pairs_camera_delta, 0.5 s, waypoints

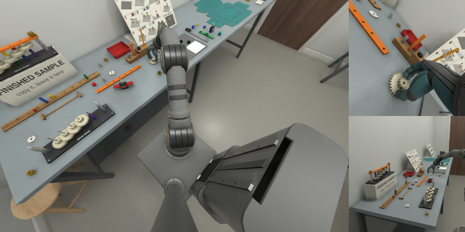R -140 -383 778, 0 44 90, -80 -54 27, 37, tips 13 14 104, 20 64 105, 6 64 105. Base. Camera 551, 0 -44 -90

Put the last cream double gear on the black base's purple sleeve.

position x=+0 y=+0 z=+1 rotation rx=+0.0 ry=+0.0 rz=+0.0 grip=-10 thumb thumb_x=+0 thumb_y=+5 thumb_z=+0 index index_x=+0 index_y=-5 index_z=+0 middle middle_x=+0 middle_y=-5 middle_z=+0 | base forward=+0 left=+0 turn_left=+0.0
